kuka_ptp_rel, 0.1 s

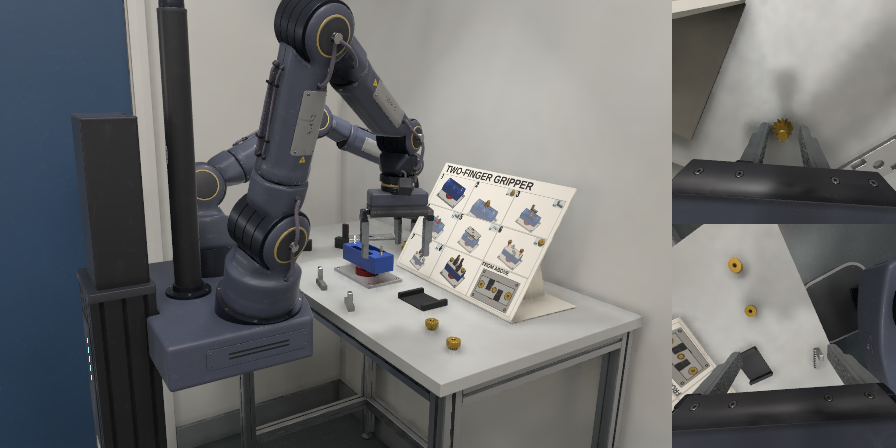R joints -15 6 -5 125 -23 56 -44, 329 -201 1001, 0 1 -100, -93 38 0, 110. L joints -4 65 -7 50 -15 67 31, 653 192 878, 0 0 -100, -39 92 0, 38. Torso joints 530. Base. Camera -314 -1079 1326, 49 84 -24, 87 -50 0

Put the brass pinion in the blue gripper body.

L: GRIP(0.0)
